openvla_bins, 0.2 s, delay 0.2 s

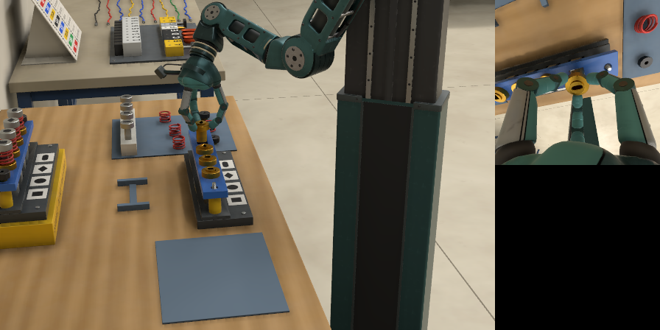R -110 -100 1877, 0 92 39, 60 -31 73, 35, tips 0 -26 152, 21 12 151, -23 13 151. Base. Camera 1627, -1 -92 -40

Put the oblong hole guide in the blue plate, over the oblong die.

128 131 129 128 128 128 34 128 128 128 128 128 128 128 128 128 128 128 128
